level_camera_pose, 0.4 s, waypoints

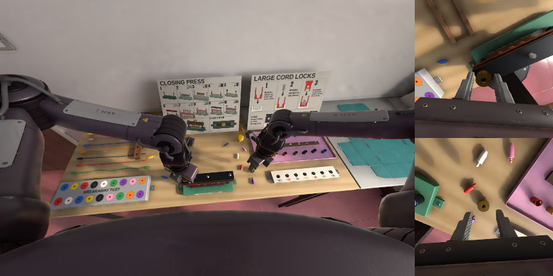R 219 622 263, 0 100 -1, 77 0 64, 44. L -90 564 185, 0 100 0, 90 0 -44, 35. Base. Head -2 56. Camera 692, 0 83 55, 100 0 0
R555655316500600499577500564044 L478641296500600500590500456035 B500500500 E500500

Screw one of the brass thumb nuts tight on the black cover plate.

L478641296500600500592500460000 B500501500 E495499
